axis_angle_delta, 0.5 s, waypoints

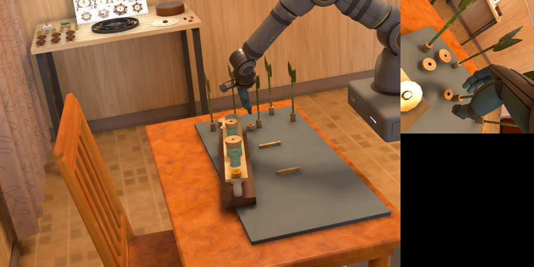R 472 -190 103, -17 6 -98, -1 -100 -6, 35, tips 13 16 104, 18 63 105, 3 64 105. Base. Camera 752 1483 845, -6 -90 -43, -99 12 -11

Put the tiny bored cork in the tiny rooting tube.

position: -0.5 -2.1 -7.2; rotation: -0.13 -0.85 0.52 0.2; gripper: 3.5; thumb: 0.0 0.0 0.0; index: 0.0 0.0 0.0; middle: 0.0 0.0 0.0
base: 0.0 0.0 0.0
